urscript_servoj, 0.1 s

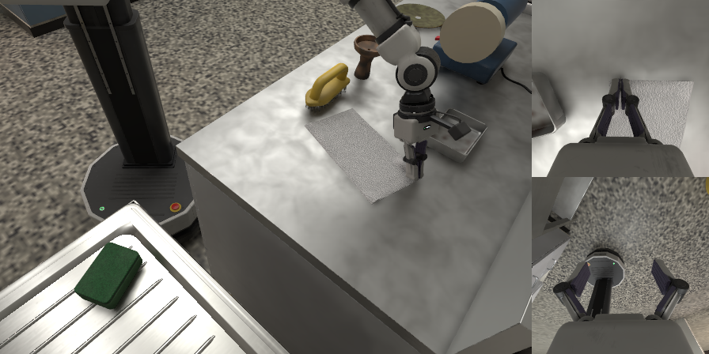R joints 117 0 68 0 -49 0, 679 -247 99, 0 0 -100, 0 -100 0, 96. L joints 101 56 40 6 -34 -36, 541 820 21, 37 20 -91, 44 -90 -2, 2. Torso joints 749. Camera 992 463 566, -63 5 -78, 4 100 3
servoj([2.0354, 0.0013, 1.1807, -0.0011, -0.8530, -0.0003]) # right
rq_move(0) # right
servoj([1.7565, 0.9788, 0.6957, 0.0981, -0.5945, -0.6220]) # left
rq_move(250) # left
set_torso([0.749])

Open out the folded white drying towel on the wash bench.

servoj([2.0371, 0.0022, 1.1834, -0.0010, -0.8515, -0.0014]) # right
servoj([1.8487, 0.9912, 0.7664, -0.0292, -0.5728, -0.5477]) # left
rq_move(255) # left
